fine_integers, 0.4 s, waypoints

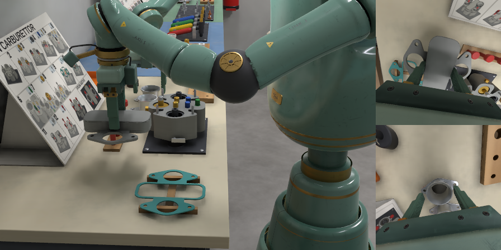R 397 -367 39, 0 0 -100, -96 28 0, 72. L 524 38 126, -1 0 -100, -28 -96 0, 60. Base. Camera 590 1008 529, -20 -89 -40, -98 22 -1
39732,-36740,3867,-18906,25072,-7,7189,52432,3804,12616,31056,-4508,-113,5977,0,0,0

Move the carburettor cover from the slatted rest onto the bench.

39715,-36751,3865,-18906,25072,-3,7189,57069,6950,8076,31083,-4501,12,5376,3,2,0
